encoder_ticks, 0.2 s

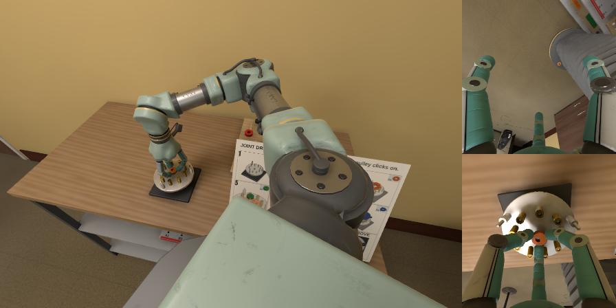R joints 80 57 -94 106 -128 95 39, 460 -316 82, 0 0 -100, -95 30 0, 22, tips 0 -18 147, 16 10 146, -17 10 146. L joints 112 60 -75 122 -119 146 -79, 346 292 384, 0 0 -100, 0 -100 0, 142, tips 0 82 147, 71 -41 147, -71 -41 147. Torso joints 444. Base. Head -58 48. Camera 67 -67 628, 35 -57 -74, -85 -53 0
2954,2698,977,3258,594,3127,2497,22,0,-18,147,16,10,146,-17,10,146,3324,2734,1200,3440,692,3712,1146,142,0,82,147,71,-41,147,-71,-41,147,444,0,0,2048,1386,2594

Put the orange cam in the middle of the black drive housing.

2941,2695,977,3253,590,3115,2501,7,0,-13,145,11,7,143,-11,6,143,3324,2734,1200,3440,692,3712,1146,142,0,82,147,71,-41,147,-71,-41,147,444,0,0,2048,1387,2594
